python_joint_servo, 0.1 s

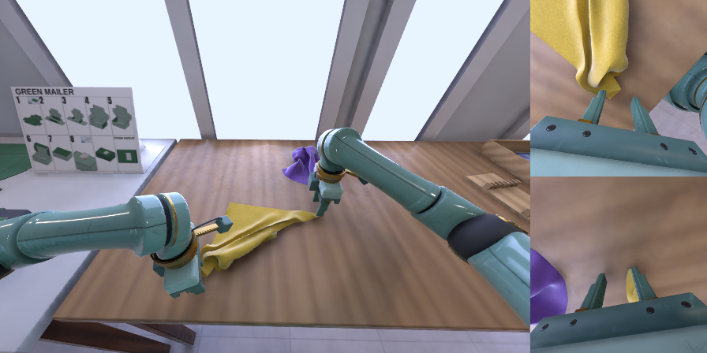R joints 77 29 -59 93 115 -133 13, 562 -160 22, 0 2 -100, -100 1 0, 44. L joints 79 43 -74 139 119 -127 65, 365 146 25, 1 -2 -100, -95 -32 0, 44. Torso joints 189. Base. Head 0 42. Camera 220 0 447, 74 0 -67, 0 -100 0
right.servo_j([1.347, 0.514, -1.027, 1.626, 2.007, -2.319, 0.228])
right.gripper.move(0.044)
left.servo_j([1.373, 0.747, -1.297, 2.418, 2.073, -2.211, 1.133])
left.gripper.move(0.044)
torso.move(0.189)
base.move(0.000, 0.000, 0.000)
head.move(0.000, 0.732)

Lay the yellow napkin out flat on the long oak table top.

right.servo_j([1.382, 0.526, -1.042, 1.637, 2.054, -2.334, 0.255])
left.servo_j([1.433, 0.734, -1.284, 2.387, 2.145, -2.220, 1.094])
head.move(0.002, 0.733)
